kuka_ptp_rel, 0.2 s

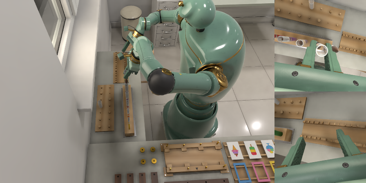R joints 43 54 -32 141 77 -95 -106, 480 -184 876, 57 34 -75, 34 -92 -16, 66. L joints 138 23 -110 121 -117 86 72, 489 65 962, 42 0 -91, 0 -100 0, 18. Torso joints 203. Base. Camera 483 788 1809, -4 -58 -81, -100 7 0

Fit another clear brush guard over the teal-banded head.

L: PTP_REL {A1 -2.14, A2 -0.46, A3 -1.39, A4 0.90, A5 -2.85, A6 -1.14, A7 2.62}
L: GRIP(0.3)
